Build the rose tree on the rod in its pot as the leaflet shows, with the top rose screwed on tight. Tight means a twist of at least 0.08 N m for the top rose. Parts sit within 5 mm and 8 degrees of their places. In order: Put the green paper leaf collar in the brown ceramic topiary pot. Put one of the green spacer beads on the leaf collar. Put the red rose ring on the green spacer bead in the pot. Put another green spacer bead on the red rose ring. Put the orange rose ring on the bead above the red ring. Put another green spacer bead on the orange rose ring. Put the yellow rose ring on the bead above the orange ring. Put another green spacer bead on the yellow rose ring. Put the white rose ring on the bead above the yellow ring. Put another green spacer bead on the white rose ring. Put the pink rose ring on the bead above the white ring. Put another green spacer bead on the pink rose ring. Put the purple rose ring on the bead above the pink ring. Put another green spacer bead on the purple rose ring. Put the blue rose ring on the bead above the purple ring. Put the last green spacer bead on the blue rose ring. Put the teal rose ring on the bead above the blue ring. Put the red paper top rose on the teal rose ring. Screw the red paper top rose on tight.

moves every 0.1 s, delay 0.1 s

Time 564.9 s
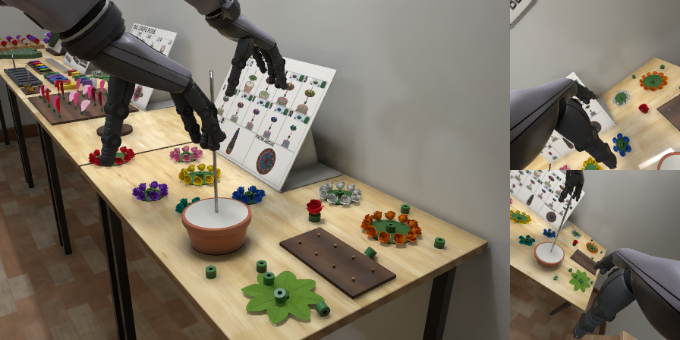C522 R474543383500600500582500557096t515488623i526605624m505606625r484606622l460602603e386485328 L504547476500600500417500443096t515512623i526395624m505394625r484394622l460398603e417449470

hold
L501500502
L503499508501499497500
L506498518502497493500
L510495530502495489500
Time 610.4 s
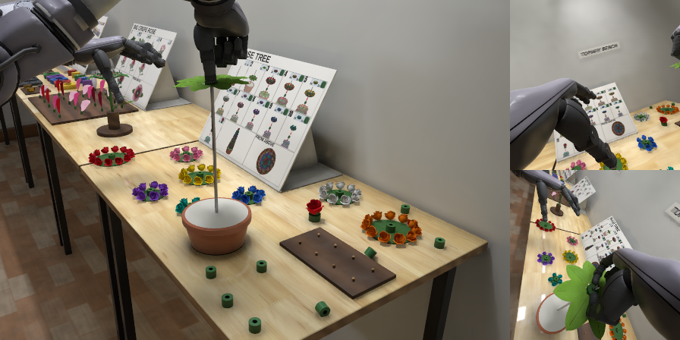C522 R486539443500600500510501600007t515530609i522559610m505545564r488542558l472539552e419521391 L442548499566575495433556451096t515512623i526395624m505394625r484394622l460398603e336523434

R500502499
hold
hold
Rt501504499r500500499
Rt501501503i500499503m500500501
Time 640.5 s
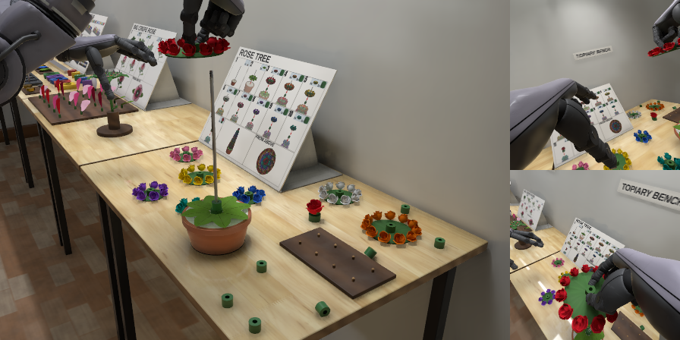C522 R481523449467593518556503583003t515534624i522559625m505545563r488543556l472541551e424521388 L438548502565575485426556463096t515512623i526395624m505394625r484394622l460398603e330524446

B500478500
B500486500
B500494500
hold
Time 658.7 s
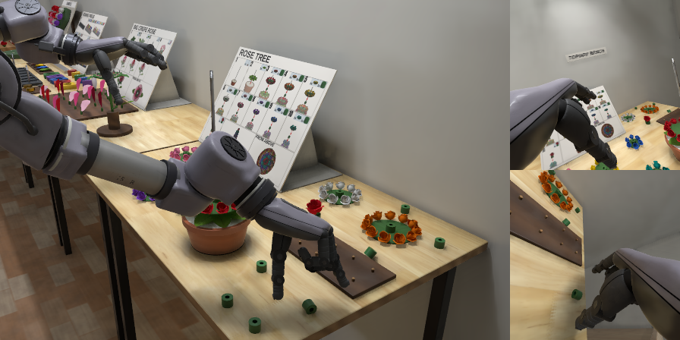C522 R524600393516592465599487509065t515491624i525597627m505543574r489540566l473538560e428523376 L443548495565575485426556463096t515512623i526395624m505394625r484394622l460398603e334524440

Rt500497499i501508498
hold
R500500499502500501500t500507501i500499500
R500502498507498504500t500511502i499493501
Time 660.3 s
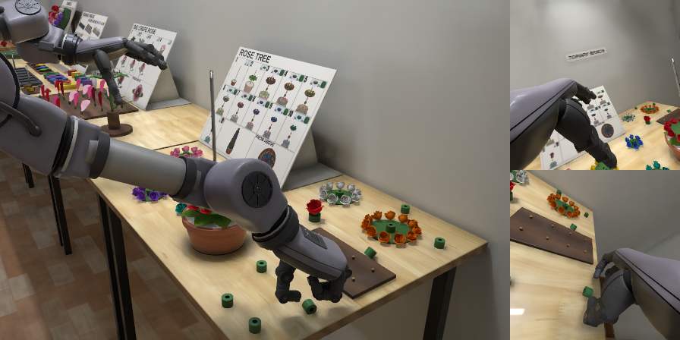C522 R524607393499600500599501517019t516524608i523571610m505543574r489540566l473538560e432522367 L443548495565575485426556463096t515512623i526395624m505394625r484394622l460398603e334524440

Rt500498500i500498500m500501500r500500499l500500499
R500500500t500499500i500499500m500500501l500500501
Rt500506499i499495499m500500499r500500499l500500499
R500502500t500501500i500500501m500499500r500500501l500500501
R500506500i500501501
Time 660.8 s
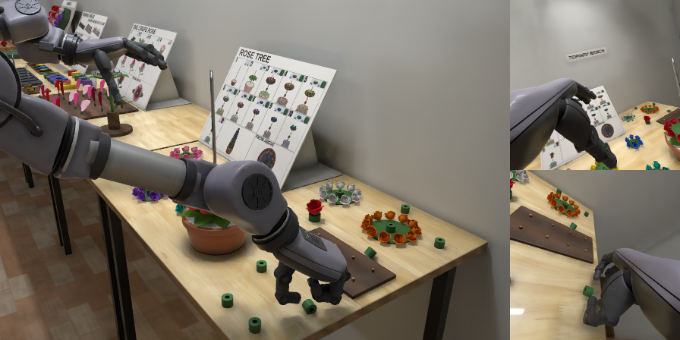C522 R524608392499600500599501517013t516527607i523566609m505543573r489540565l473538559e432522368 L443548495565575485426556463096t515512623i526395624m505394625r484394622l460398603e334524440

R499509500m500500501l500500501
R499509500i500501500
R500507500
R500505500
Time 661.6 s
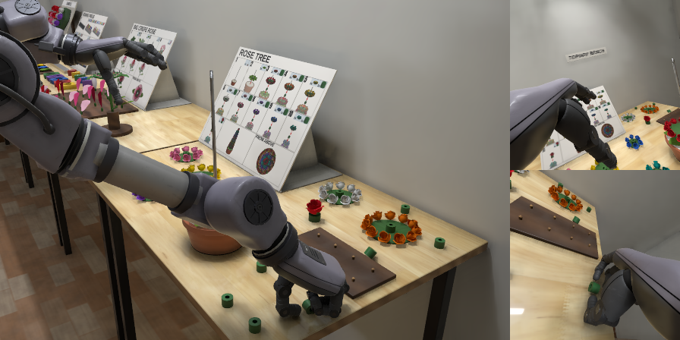C522 R524613392499600500599501517017t516524608i523568609m505543574r489540566l473538560e436520371 L443548495565575485426556463096t515512623i526395624m505394625r484394622l460398603e334524440

hold
Ri500502501
Rt500500501
Rt500502501i500499501
Rt500504501i500496501
hold
Rt500504501i500496501
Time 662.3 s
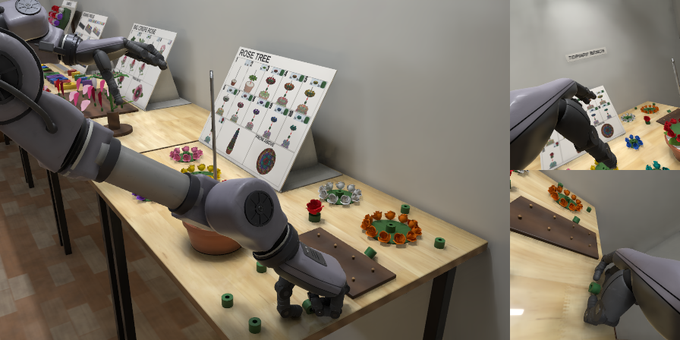C522 R525613393499600500599501517014t516526608i523565609m505543574r489540566l473538560e436520371 L443548495565575485426556463096t515512623i526395624m505394625r484394622l460398603e334524440

Ri500496501
Ri500496501
Rt500502500i500496500
Rt500503500i500495500
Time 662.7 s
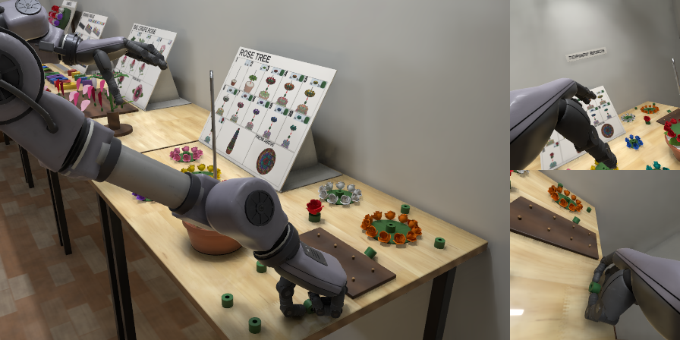C522 R525613393499600500599500517008t516529608i522560609m505543574r489540566l473538560e436520371 L443548495565575485426556463096t515512623i526395624m505394625r484394622l460398603e334524440

Rt500503500
Rt500501500i500499500
R497503499t500503499i500498499m500500497r500500498l500500498
Rr500500497
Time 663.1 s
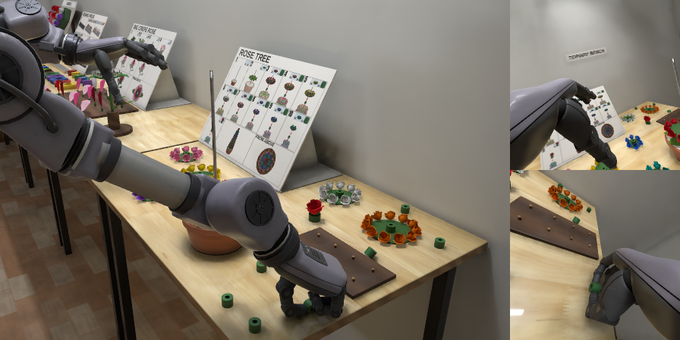C522 R525613393499600500599500517006t516530608i522558609m505543574r489540566l473538560e436520371 L443548495565575485426556463096t515512623i526395624m505394625r484394622l460398603e334525440

Rt501504499i500496499m500500497l500500497
Rm500500497r500500497
hold
R498501499m500500497r500500497l500500498
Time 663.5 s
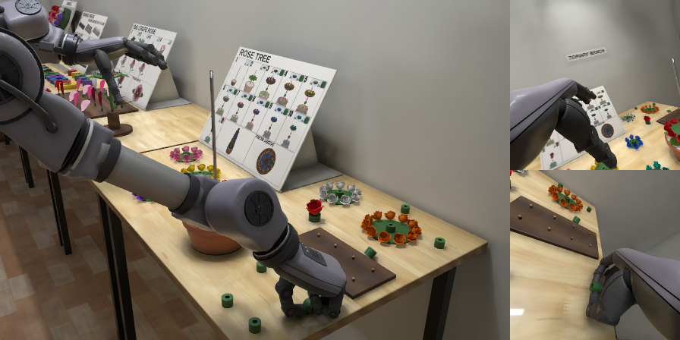C522 R525613393499600500599501517005t516531607i522558608m505544569r489540562l473538557e436520371 L443548495565575485426556463096t515512623i526395624m505394625r484394622l460398603e334525440

R499498499
R499494499t500504499i500496499m500500497r500501497l500500498
R500491500
R500492500m500501498l500501498
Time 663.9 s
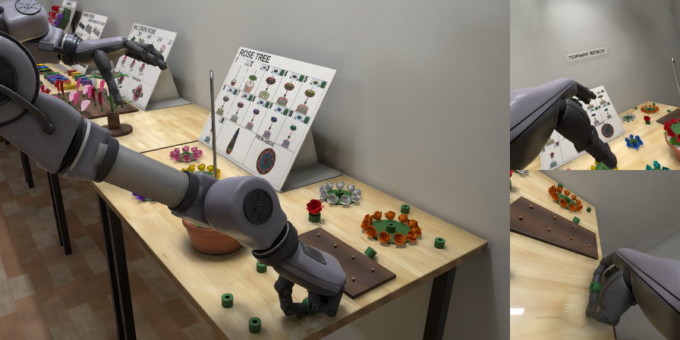C522 R524611392499600500599501517004t515531608i522557609m505544566r488541559l473538554e434521370 L443548495565575485426556463096t515512623i526395624m505394625r484394622l460398603e334525440

R500491501m500501498r500501499
R500491501
R500491500
R501493499l500501499
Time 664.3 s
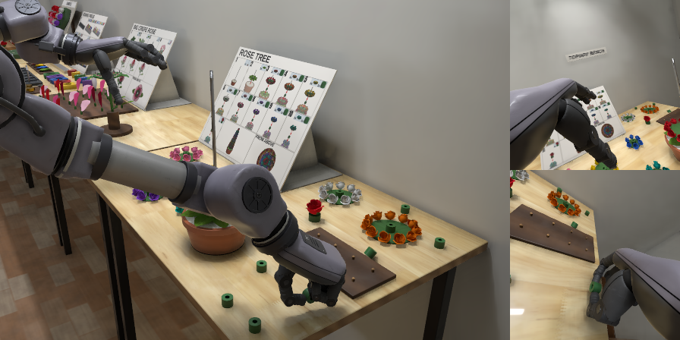C522 R524608393499600500599501517005t515531608i522557609m505545564r488542558l473538553e432522367 L443548495565575485426556463096t515512623i526395624m505394625r484394622l460398603e334525440

R500496500
hold
hold
hold
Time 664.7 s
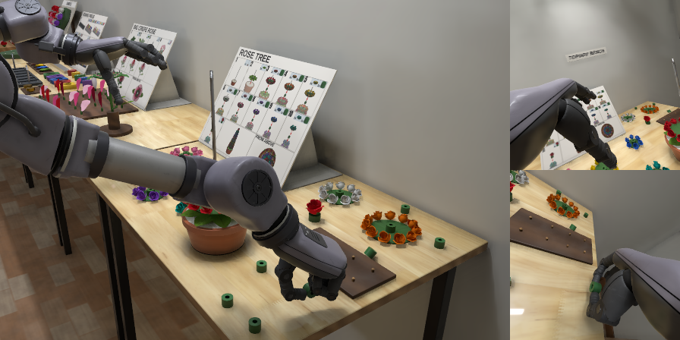C522 R524606393499600500599501517005t515531608i522557609m505545564r488542558l472539552e431522367 L443548495565575485426556463096t515512623i526395624m505394625r484394622l460398603e334525440

R501489501506498503500
R501478504512496506500
R501474505514495507500
R499474506514494507500
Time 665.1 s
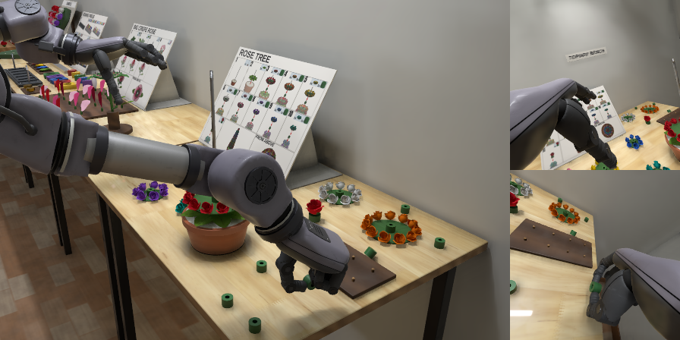C522 R524599394492599513598505522005t515531608i522557609m505545564r488542558l472539552e431522360 L443548495565575485426556463096t515512623i526395624m505394625r484394622l460398603e334525441

R498474506514494507500
R498473505515494508500
R499473505515494508500
R499473507515494508500
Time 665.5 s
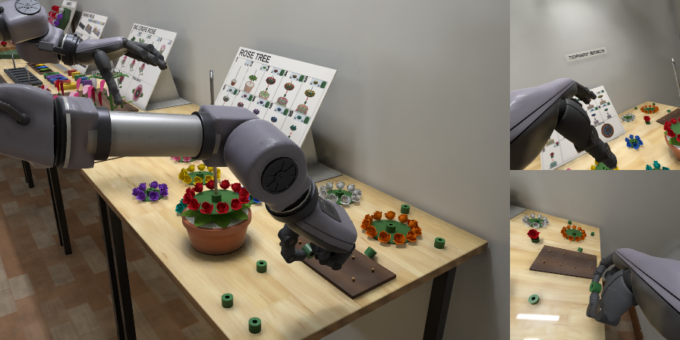C522 R523589397481593530595509530005t515531608i522557609m505545564r488542558l472539552e435519350 L443548495565575485426556463096t515512623i526395624m505394625r484394622l460398603e334525441

R496473509514495509500
R493473511514495510500
R491474512514495510500
R491474514514495510500
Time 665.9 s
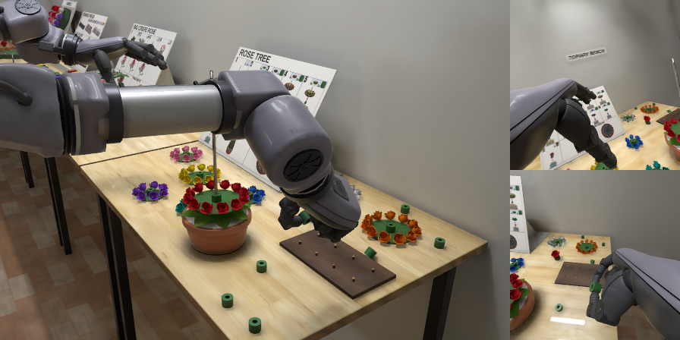C522 R520577402467582546591514540005t515531608i522557609m505545564r488542558l472539552e439515343 L443548495565575485426556463096t515512623i526395624m505394625r484394622l460398603e334525441

R491474513513495510500
R491473513513495510500
R491474512513495511500
R491474512514495511500
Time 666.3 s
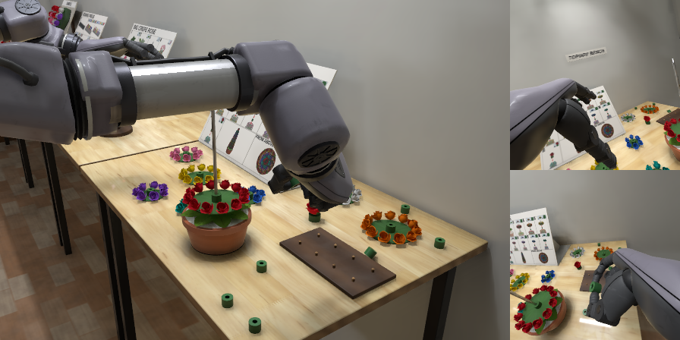C522 R515563409450564559584519551005t515531608i522557609m505545564r488542558l472539552e443512340 L443548495565575485426556463096t515512623i526395624m505394625r484394622l460398603e334525440

R491475513514495510500
R491475514513495510500
R491475515512495510500
R490474516513495511500
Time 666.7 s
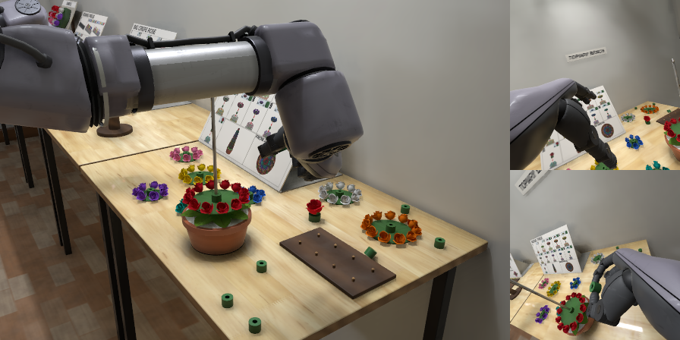C522 R511553414439546565578520559005t515531608i522557609m505545564r488542558l472539552e447510340 L443548495565575485426556463096t515512623i526395624m505394625r484394622l460398603e334524440

R487475518512495512500
R485475519511494512500
R484475519511494511500t502504499
R485476519511495512500
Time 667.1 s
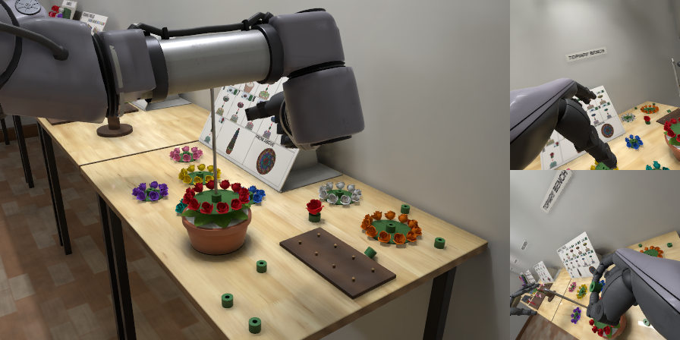C522 R503539424427520565568521570005t515531608i522557609m505545564r488542558l472539552e448510343 L443548495565575485426556463096t515512623i526395624m505394625r484394622l460398603e334524440

R484477518510495512500
R482476520510495511500
R478476525507497507500
R474480529
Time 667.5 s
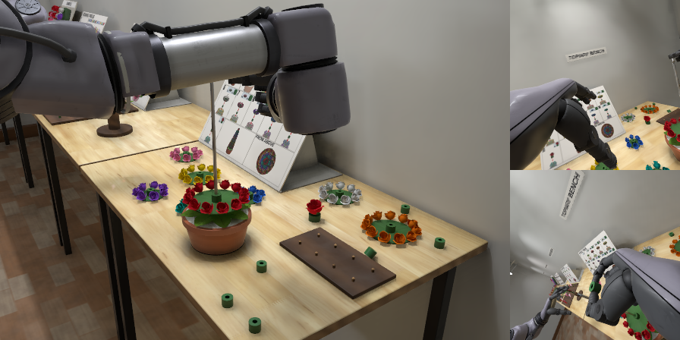C522 R496529431421500562560521577005t516531608i522557609m505545564r488542558l472539552e446513346 L443548495565575485426556463096t515512623i526395624m505394625r484394622l460398603e334524440

R476488526
R483497519500500500500
R487502515
R489504513
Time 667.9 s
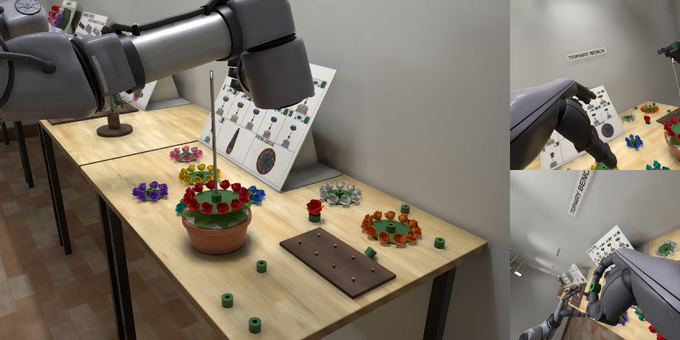C522 R487525441421499561560521577005t516531608i522557609m505545564r488542558l472539552e439517350 L443548495565575485426556463096t515512623i526395624m505394625r484394622l460398603e334524440

R493508508
R498509503
R500506500
hold
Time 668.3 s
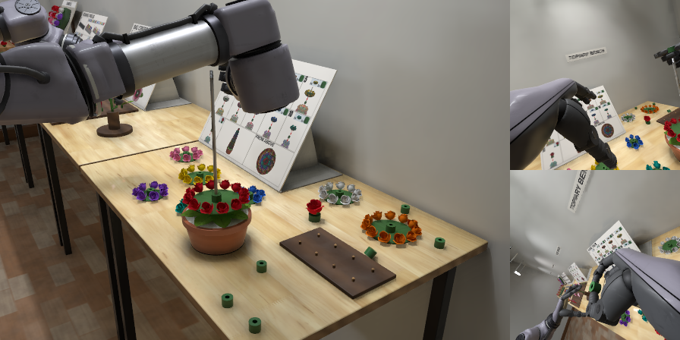C522 R484528444421499561560521577005t516531608i522557609m505545564r488542558l472539552e438518353 L443548495565575485426556463096t515512623i526395624m505394625r484394622l460398603e334524440

R500501500
hold
hold
R500502500
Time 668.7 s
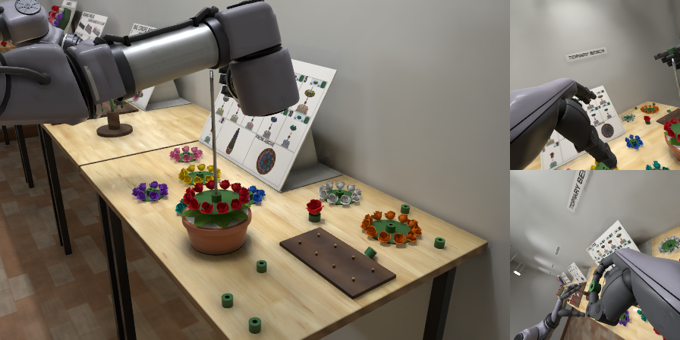C522 R484528444421499561560521577005t516531608i522557609m505545564r488542558l472539552e438518353 L443548495565575485426556463096t515512623i526395624m505394625r484394622l460398603e334524440

R500505501
R499506502
R499505502
R499503501
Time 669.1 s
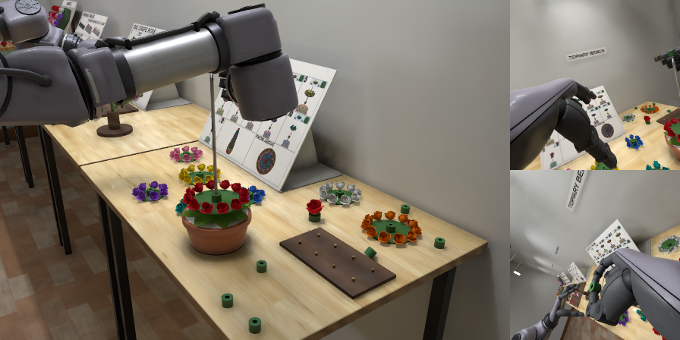C522 R484531445421499561560521577005t516531608i522557609m505545564r488542558l472539552e437519354 L443548495565575485426556463096t515512623i526395624m505394625r484394622l460398603e334524440

R500501500
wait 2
R499501500
R498501500
R498501500
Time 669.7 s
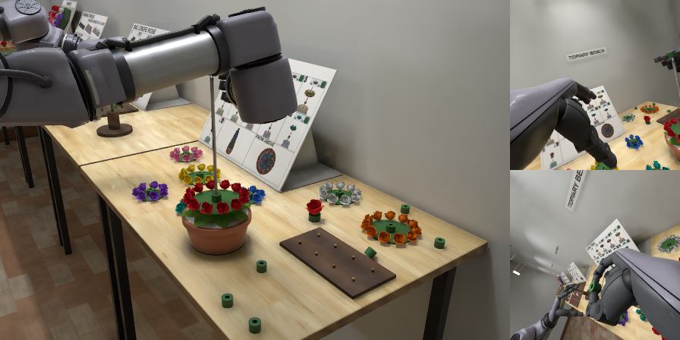C522 R484531445421499561560521577005t516531608i522557609m505545564r488542558l472539552e437519354 L443548495565575485426556463096t515512623i526395624m505394625r484394622l460398603e334524440

R500502499
R500503500
R500503501
R500505501
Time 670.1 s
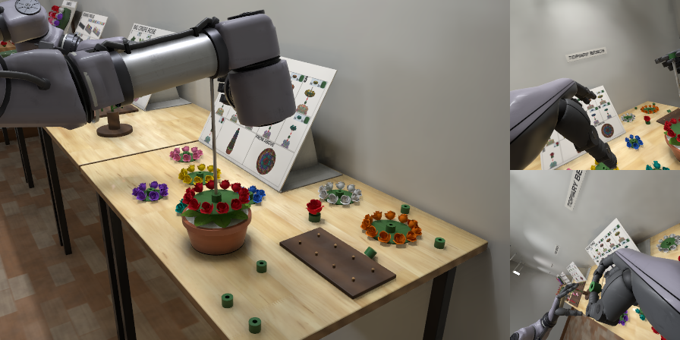C522 R483532445421499561560521577005t516531608i522557609m505545564r488542558l472539552e437519355 L443548495565575485426556463096t515512623i526395624m505394625r484394622l460398603e334524440

R500506500
R500505499
R500504500
R500503500
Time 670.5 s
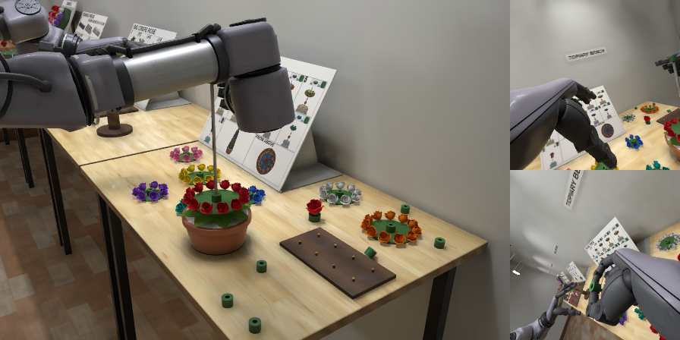C522 R483534445421499561560521577005t516531608i522557609m505545564r488542558l472539552e437519355 L443548495565575485426556463096t515512623i526395624m505394625r484394622l460398603e334524440

hold
hold
R500507499
R500516499
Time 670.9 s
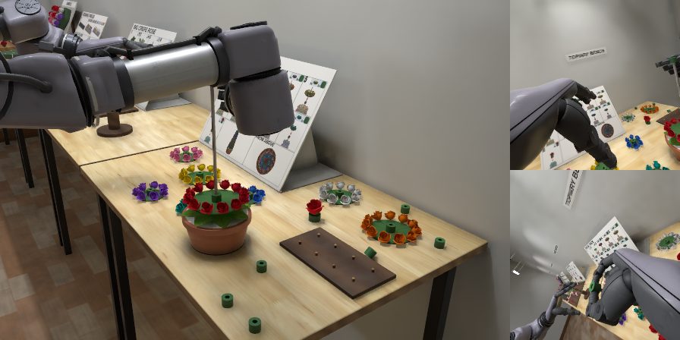C522 R483536445421499561560521577005t516531608i522557609m505545564r488542558l472539552e437519356 L443548495565575485426556463096t515512623i526395624m505394625r484394622l460398603e334524440

R499526500t500505499i500495498
R499534500
R500538500
R501541499
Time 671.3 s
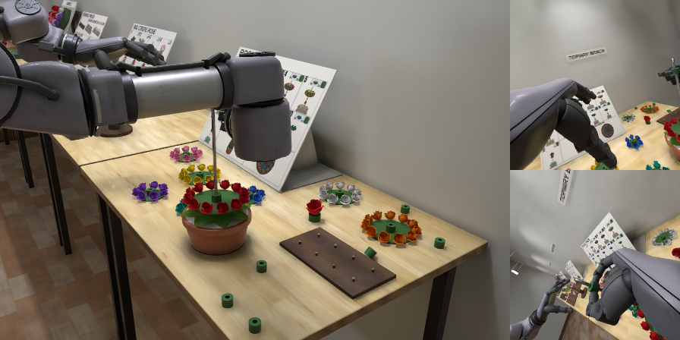C522 R483548445421499561560521577004t516532608i522557610m505545564r488542558l472539552e439519361 L443548495565575485426556463096t515512623i526395624m505394625r484394622l460398603e334524440

R501542499
R501538499
R501529500
R500521500
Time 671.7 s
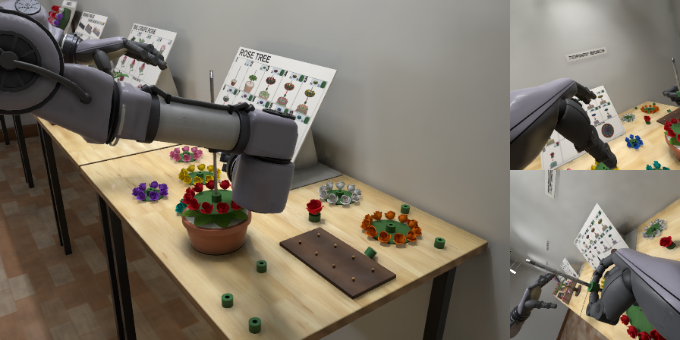C522 R484565445421499561560521577004t515532609i522557610m505545564r488542558l472539552e447514371 L443548495565575485426556463096t515512623i526395624m505394625r484394622l460398603e334524440

R499511500
hold
R500501499
hold
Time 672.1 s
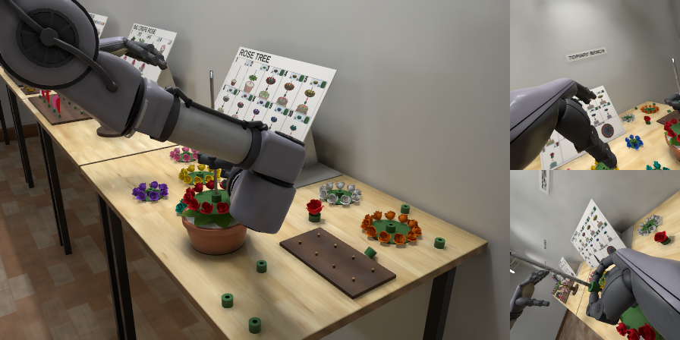C522 R483569445421499561560521577004t515532609i522557610m505545564r488542558l472539552e450512374 L443548495565575485426556463096t515512623i526395624m505394625r484394622l460398603e334524440

hold
hold
Rt500501502i500501504m500500501
Rt499489512i501516515m500499503r500500501
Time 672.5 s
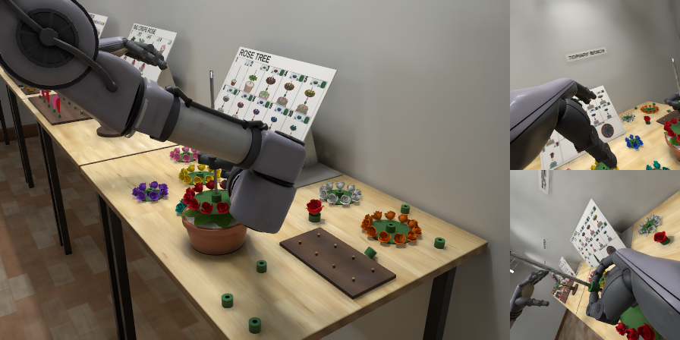C522 R483569445421499561560521577004t515532609i522557610m505545564r488542558l472539552e450512374 L443548495565575485426556463096t515512623i526395624m505394625r484394622l460398603e334524440

Rt498471516i503536516m500500506r500499504l500499502
Rt500462511i503540509m500499508r500498506l500499505
Rt501468503i503530500m500500506r500498507l501498506
Rm500500504l500499505
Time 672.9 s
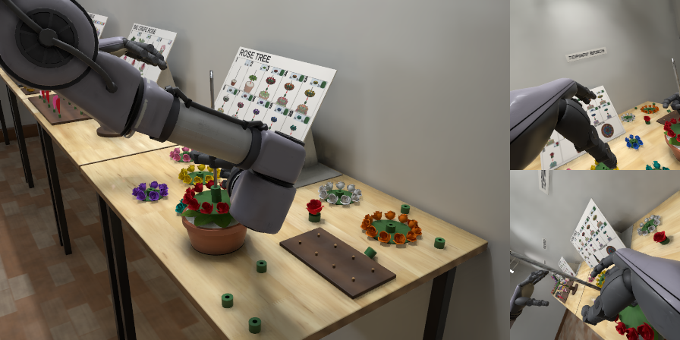C522 R483569445421499561560521577055t514500625i525596627m505543572r489540562l473538555e450512374 L443548495565575485426556463096t515512623i526395624m505394625r484394622l460398603e334525440

hold
Rt500498499r500501501
hold
hold
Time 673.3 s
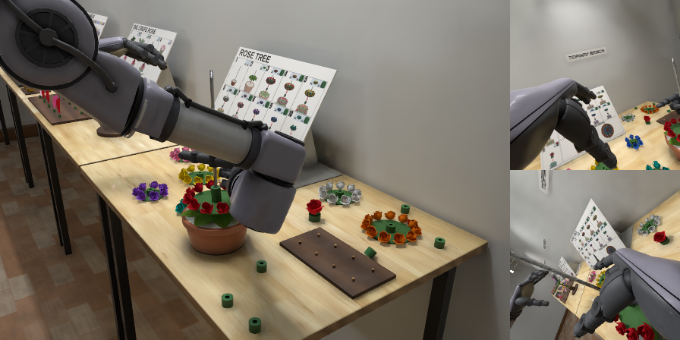C522 R483569445421499561560521577070t515488623i526604625m505544574r489540566l473538559e450512374 L443548495565575485426556463096t515512623i526395624m505394625r484394622l460398603e334524440

hold
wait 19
R509496491t500508502i500498501
R517493482t500511502i499495501
R520493478498501498500t500513501i499491500
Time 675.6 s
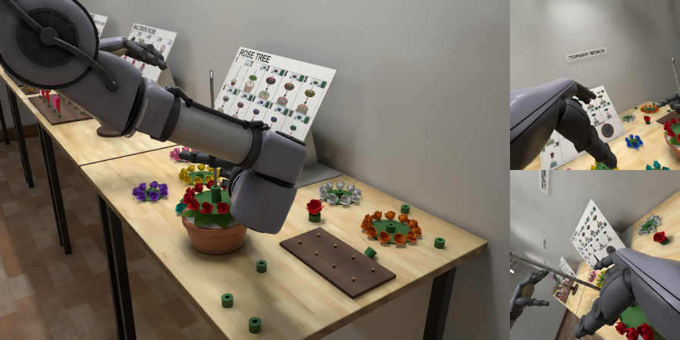C522 R487567441421500561560521577063t515494624i525601626m505544574r489540566l473538559e454510373 L443548495565575485426556463096t515512623i526395624m505394625r484394622l460398603e334524440

R516496481495502495500t500512500i499490500
R511501484492504492500t500511500i499490500
R511502485490505490500t500510500i499490500
R511502486490506489500t500511500i499490500
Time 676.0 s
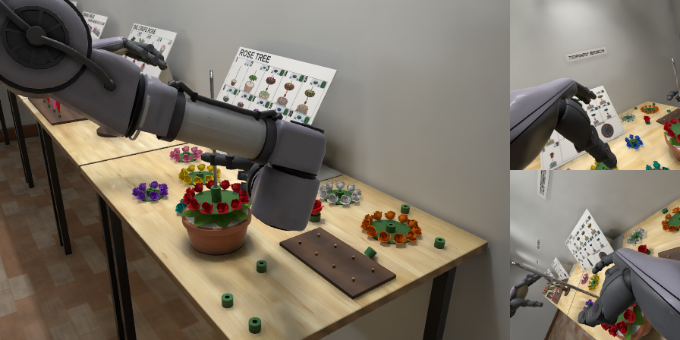C522 R493567434424513564565522573045t515507624i524590626m505544574r489540566l473538559e448514362 L443548495565575485426556463096t515512623i526395624m505394625r484394622l460398603e334525441

R511502486490506488500t500511500i499490500
R510502486490506488500t500510500i499490500
R510502486489506488500t500508500i499489500
R510503488489506488500t500499500i500495500
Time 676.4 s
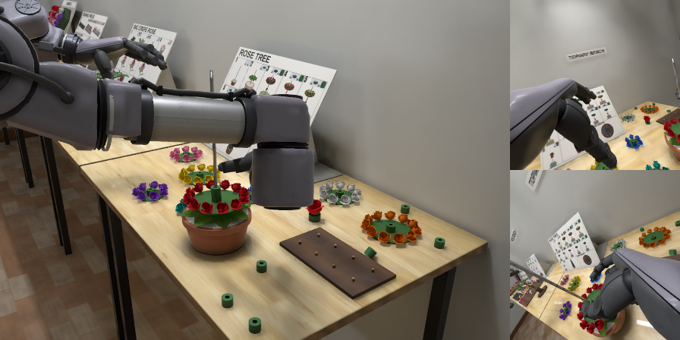C522 R499569427436539566576520562023t515521625i523575626m505544574r489540566l473538559e441517352 L443548495565575485426556463096t515512623i526395624m505394625r484394622l460398603e334525441

R509503489490506488500t500505499i499491498m500500499r500500499
R510505490489505488500t500499500i500498500m500499500r500499500
R511509491489505489500t500503500i500497500
R513514495488503489500t501506499i500495499r500500499
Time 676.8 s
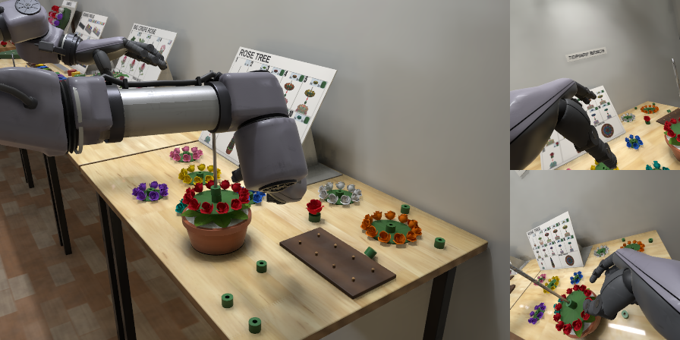C522 R503572423449558563583516553019t515522624i522569625m505543574r489540566l473538559e435519349 L443548495565575485426556463096t515512623i526395624m505394625r484394622l460398603e334525441

R514518497487502489500t501517496i498483495m500500497r500500497l500500498
R514521499487502488500t500501500i500501500m500501500r500501500l500500501
R513523500487501489500r500500501l500500501
R513524501487501489500
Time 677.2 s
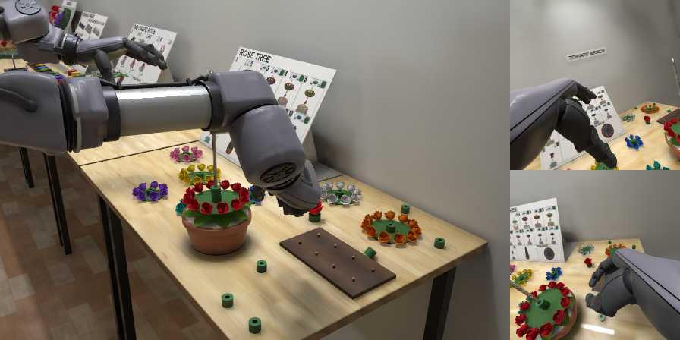C522 R510581421462577552587511548007t516531623i522562624m505543573r489540565l473537559e434520356 L443548495565575485426556463096t515512623i526395624m505394625r484394622l460398603e334524440

R514523502487502488500i500503501m500500501
R513523501486502488500
R511521501487501490500
R507513501492500494500
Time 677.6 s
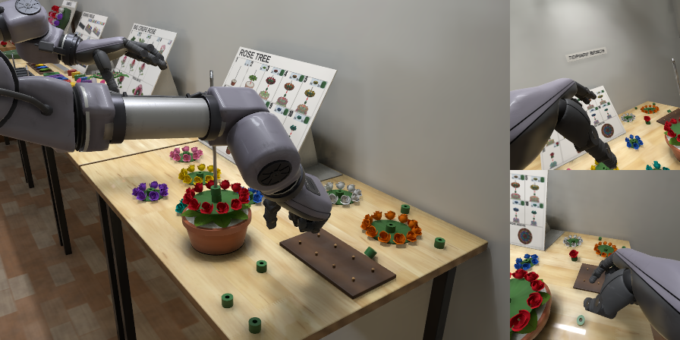C522 R517591420477590536589505544016t515525624i522568626m505544574r489540566l473538560e434521366 L443548495565575485426556463096t515512623i526395624m505394625r484394622l460398603e334524440

R503505501497500497500
hold
hold
R499500501
